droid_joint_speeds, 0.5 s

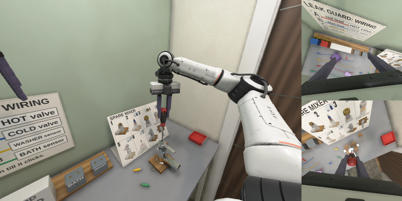R joints 145 67 -122 93 -72 108 59, 409 -432 317, 3 -3 -100, -58 -81 1, 31. L joints 123 7 -79 47 97 -106 65, 566 64 459, 31 -8 -95, 33 -93 19, 128. Torso joints 393. Base. Camera 135 -65 554, 66 -67 -33, -71 -70 0

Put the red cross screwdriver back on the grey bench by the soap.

[-0.07, 0.03, 0.11, 0.00, -0.02, 0.02, -0.77, 1.00, 0.00, 0.00, 0.00, 0.01, 0.00, 0.00, 0.00, 0.00, 0.000, 0.000, 0.000, 0.000]
